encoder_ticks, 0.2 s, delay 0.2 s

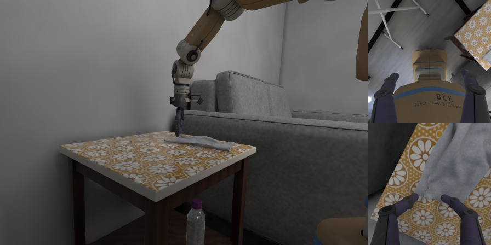R joints -50 120 -7 70 -20 31 33, 334 -665 528, 3 -1 -100, 22 98 0, 47, tips 0 -32 146, 0 32 146. L joints 170 -11 -104 83 -66 70 -79, 284 -10 919, 0 0 -100, 0 -100 0, 126, tips 0 75 146, 0 -74 147. Torso joints 209. Camera 386 98 650, -9 -99 -11, -100 9 3
1478,3416,1969,2847,1821,2406,2425,47,0,-32,146,0,32,146,3977,1928,867,2989,1295,2848,1147,126,0,75,146,0,-74,147,209

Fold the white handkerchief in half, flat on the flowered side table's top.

1508,3419,1950,2879,1800,2369,2434,29,0,-23,146,0,21,146,3977,1928,867,2989,1295,2848,1147,126,0,75,146,0,-74,147,209
